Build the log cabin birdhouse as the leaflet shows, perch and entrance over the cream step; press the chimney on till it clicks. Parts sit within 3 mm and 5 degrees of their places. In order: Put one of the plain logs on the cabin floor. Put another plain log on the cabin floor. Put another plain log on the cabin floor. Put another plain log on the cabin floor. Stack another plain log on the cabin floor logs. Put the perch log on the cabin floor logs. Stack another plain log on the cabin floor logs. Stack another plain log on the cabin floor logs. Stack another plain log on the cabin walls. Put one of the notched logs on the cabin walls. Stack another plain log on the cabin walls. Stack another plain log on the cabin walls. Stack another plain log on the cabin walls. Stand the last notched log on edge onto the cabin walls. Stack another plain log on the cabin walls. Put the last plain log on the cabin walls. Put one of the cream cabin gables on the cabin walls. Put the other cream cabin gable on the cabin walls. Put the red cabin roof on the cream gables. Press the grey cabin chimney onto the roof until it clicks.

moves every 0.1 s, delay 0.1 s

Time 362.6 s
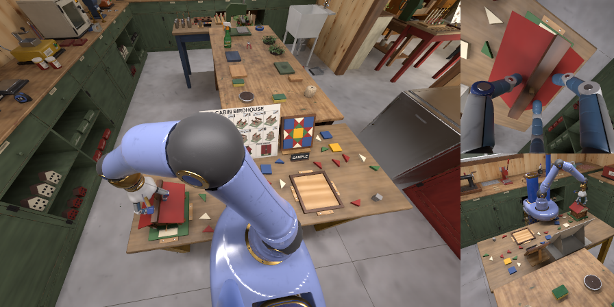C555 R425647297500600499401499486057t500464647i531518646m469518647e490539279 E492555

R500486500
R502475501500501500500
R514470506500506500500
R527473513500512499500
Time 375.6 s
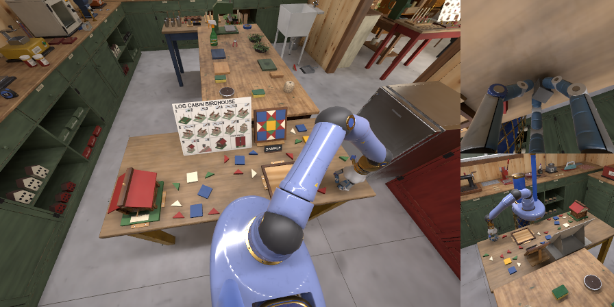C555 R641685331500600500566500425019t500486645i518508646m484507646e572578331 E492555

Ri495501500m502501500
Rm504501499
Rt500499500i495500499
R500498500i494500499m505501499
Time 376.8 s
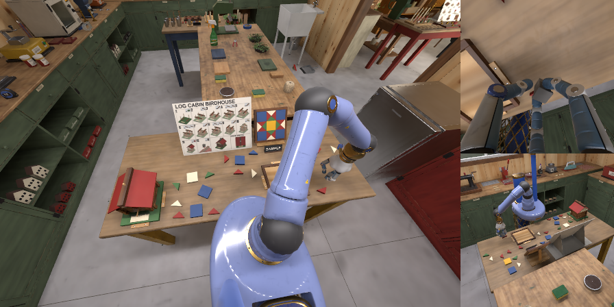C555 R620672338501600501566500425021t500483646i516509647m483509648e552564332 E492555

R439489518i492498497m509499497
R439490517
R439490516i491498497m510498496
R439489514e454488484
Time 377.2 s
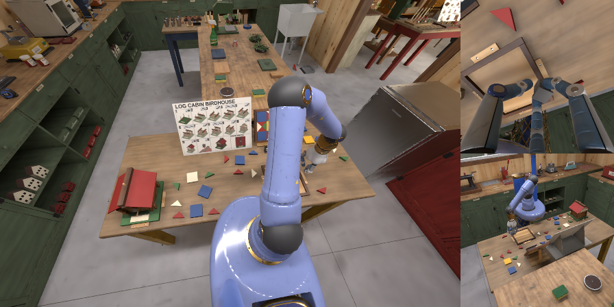C555 R590667346501600501566500425021t500483646i517509647m483509647e532555328 E492555

R438489511499499501500m511498496
R438489508499496501500i490498496
R438489504500491500500m511498496
R438489499500486500500i489499496
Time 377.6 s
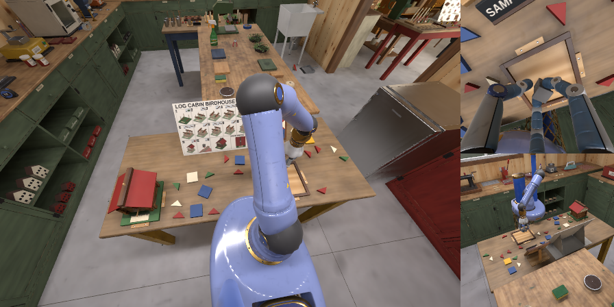C555 R567663351500600500568500426021t500483646i517509647m484509647e512549318 E492555

R438489495499476500500
R439489492499466500500i488499495m512498495
R440489490499460500500e490484459
R440489488499457499500e495486460
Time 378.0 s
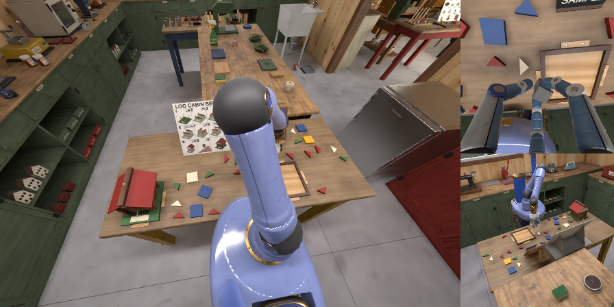C555 R540658349502600500589499454021t500483646i517509647m484509647e502541301 E492555

R439490486499456499500i488499495
R439489485499456499500i487499495m513498495
R440489485500456499500
R440489485500456499500
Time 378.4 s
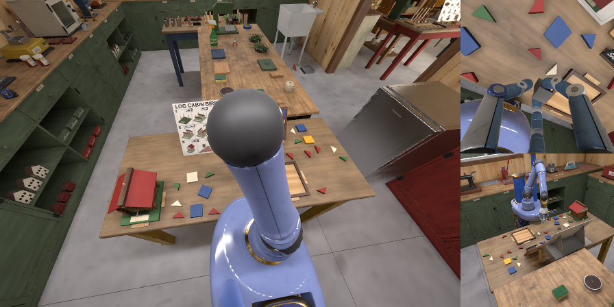C555 R511653342504600502596496527020t500483646i517508647m484509647e502535284 E492555

R440489485500456499500i486499495m514498494
R439489485500456500500
R439489485500457500500
R439489485501456500500
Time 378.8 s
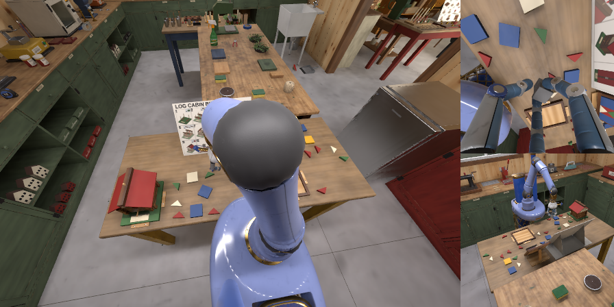C555 R484648336504600505559494580021t500483646i517509647m484509647e505533275 E492555

R440489485501456500500i485498494m515498494
R440489485500456501500e487504495
R440490485500457501500i484498494
R440490485501456501500
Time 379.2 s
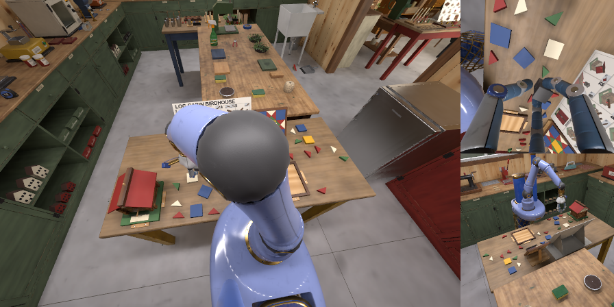C555 R458643329500600508497492600020t500483646i517509647m484509647e501534273 E492555

R440490485501456501500i484498493
R441489486501456501500m516498493
R440489486500456502500i483498493
R440490486500456502500
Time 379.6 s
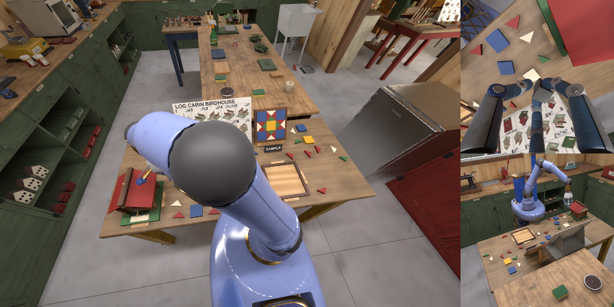C555 R432639322495600508436491576020t500483646i516509647m484509647e493537273 E492555

R440490487500456502500e473517508
R441490487500457502500i483498493m517498493
R444492487500459502500
R450494490500463502500i482498492
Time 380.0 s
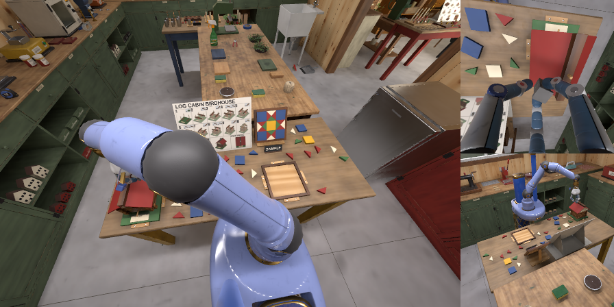C555 R409635317490599504405490529020t500483646i516509647m484509647e481544276 E492555

R465496494500474502500
R481499497499486502500m518498492
R492500499499494502500
R497500501500498501500
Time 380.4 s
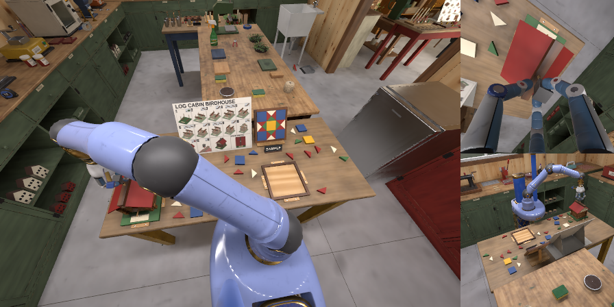C555 R393633313488599499401488488020t500483646i516509647m484509647e473552280 E492555

R499500501500499500500i481498492
Rm519498492
Ri481498491
hold
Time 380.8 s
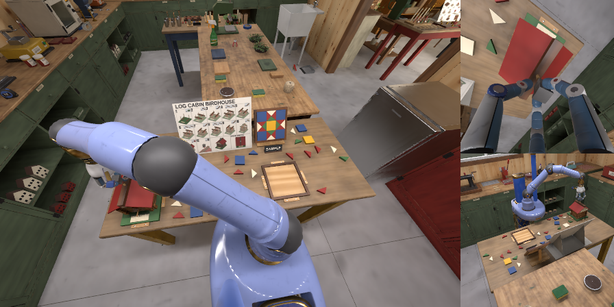C555 R392633313488599499402488487020t500483646i516509647m484509647e472553281 E492555

hold
R501505500500501496500i480498491
R501511500500501491500m520497491
R500511500500500493500
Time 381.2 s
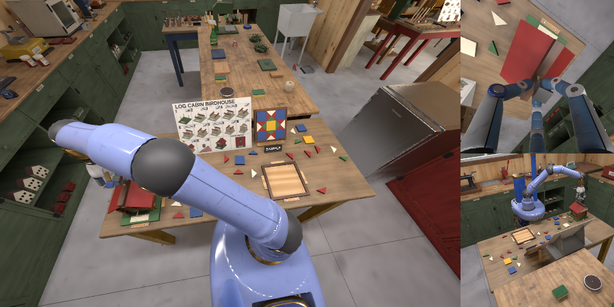C555 R393634313492600499401492488020t500483646i516509647m484509647e471554281 E492555

R500508500500500497500
R502506500
R501506500m521497491
hold
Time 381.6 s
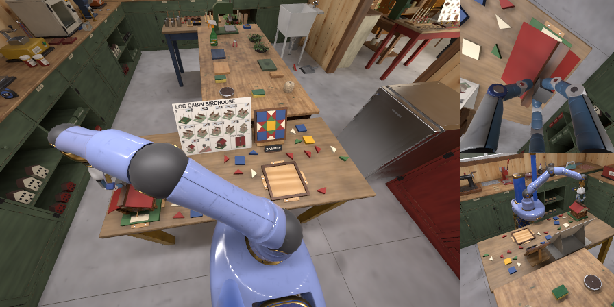C555 R393638313497600499401497488020t500483646i516509647m484509647e468558282 E492555

Ri479498490
Rm521497490
R500500500
Rm522497490
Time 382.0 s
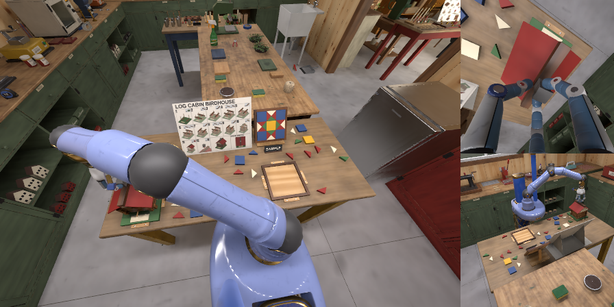C555 R393639313497600499401497488020t500483646i516509647m484509647e468558282 E492555

R500502500
R500505500i478498490
R500506500
R500505500m523497489
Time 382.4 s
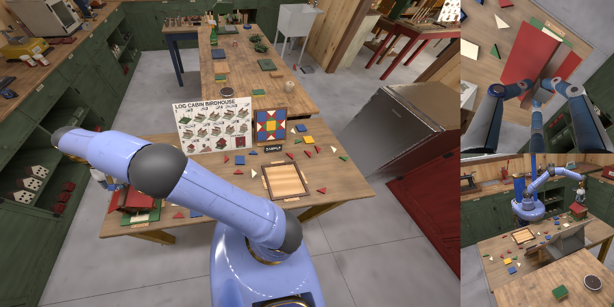C555 R393640313497600499401497488020t500483646i516509647m484509647e467559282 E492555

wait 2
R500502500
R501500500
R501498500i477497489m523497489
R500497500
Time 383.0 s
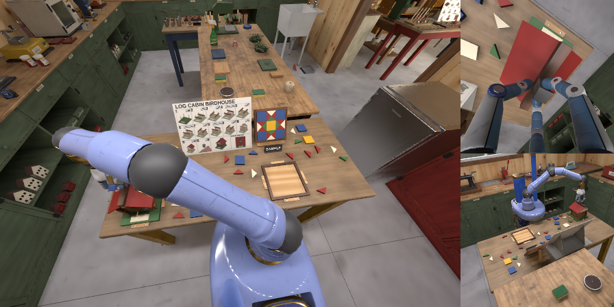C555 R393640313497600499401497488020t500483646i516509647m484509647e467558282 E492555

R500496500m524497489
hold
hold
Rm524497488
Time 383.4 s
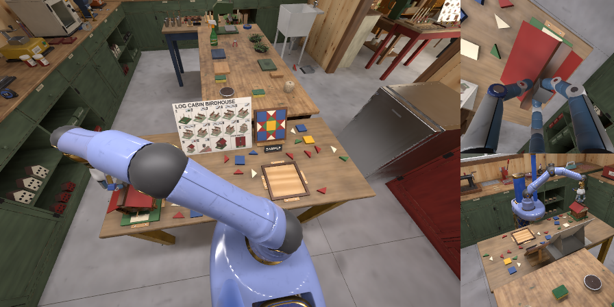C555 R393639313497600499401497488020t500483646i516509647m484509647e467558282 E492555

Ri476497489
Rm525497488
hold
hold
R500502500
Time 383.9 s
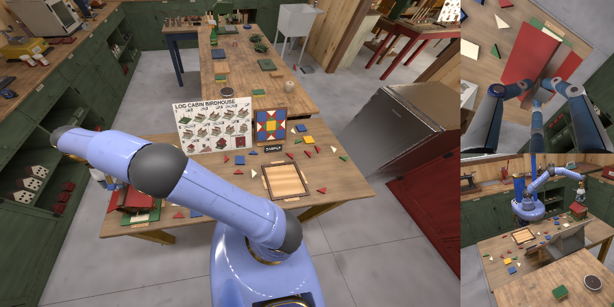C555 R393639313497600499401497488020t500483646i516509647m484509647e467558282 E492555

R500504500i475497488
R501503500m525497487
hold
R500501500m526496487
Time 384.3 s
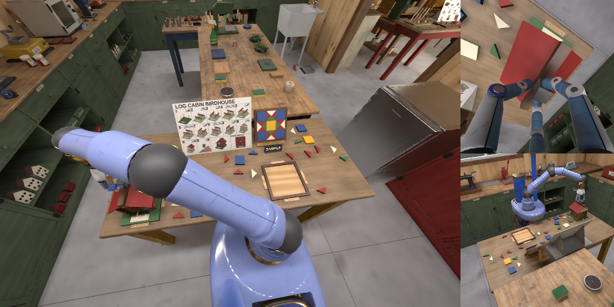C555 R393640313497600499401497488020t500483646i516509647m484509647e467559282 E492555

Ri475496487
Rt500497500i477498488m523498488
Rt500491500i483501489m518501489
Rt500487500i489505491m512505490
Rt500485500i495508493m505509492
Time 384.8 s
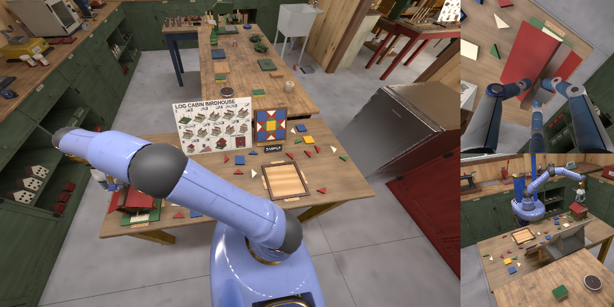C555 R393640313497600499401497488023t500479646i516510646m484509646e467559282 E492555

Ri498508495m502508495
Ri499507497m501507497
Rt500498500i501506499m498504500
Ri503504501m496502501
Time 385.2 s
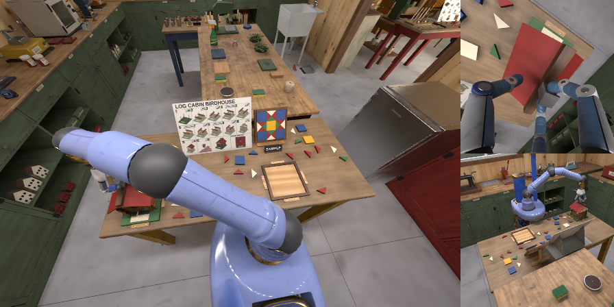C555 R393641313497600499401497488043t500465647i518519641m483520641e467559282 E492555

R500497500i505503502m494501502
R500486500i508499504m491499504
R501473500i510496504m490497504
R502462500i508495503
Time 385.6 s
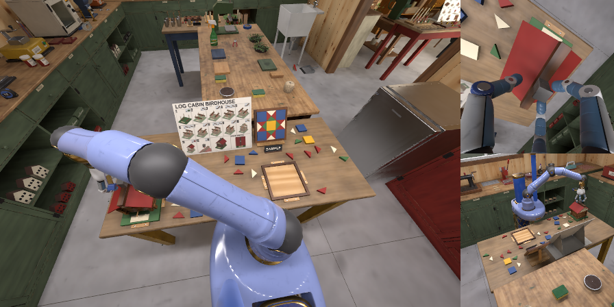C555 R393638313497600499401497488051t500464647i523523643m476521643e468558282 E492555

R501457500
R500464500m498499501
R500474500
R500486501
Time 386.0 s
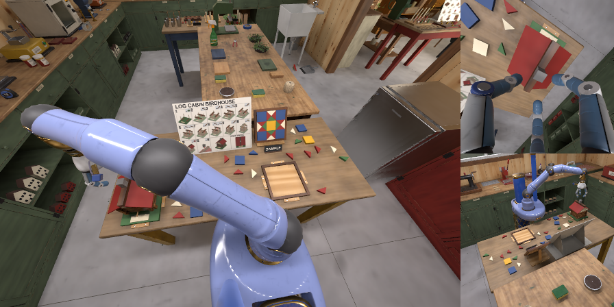C555 R393622313497600499401497487056t500464647i531518646m469518646e470556282 E492555

R501495501
hold
hold
hold
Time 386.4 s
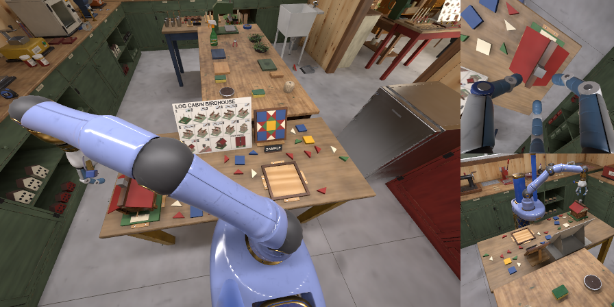C555 R393618313497600499401497487057t500464647i531518646m468518647e470556282 E492555

hold
hold
hold
hold
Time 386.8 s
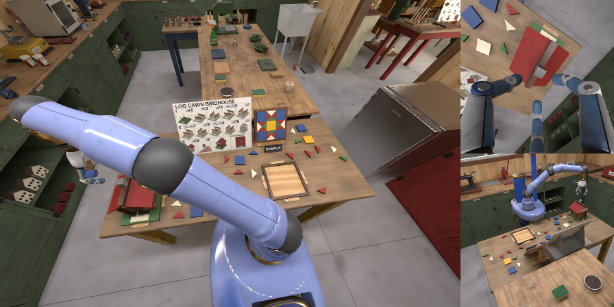C555 R393618313497600499401497487057t500464647i531518646m468518647e470556282 E492555

hold
hold
hold
hold
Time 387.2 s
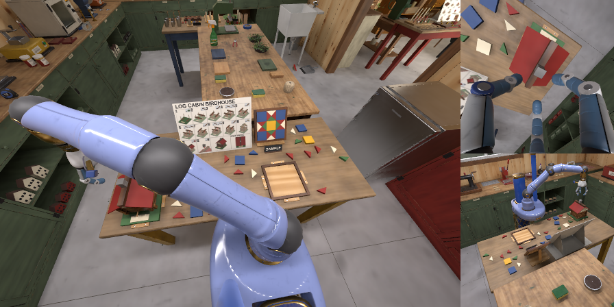C555 R393618313497600499401497487057t500464647i531518646m468518647e470556282 E492555

done
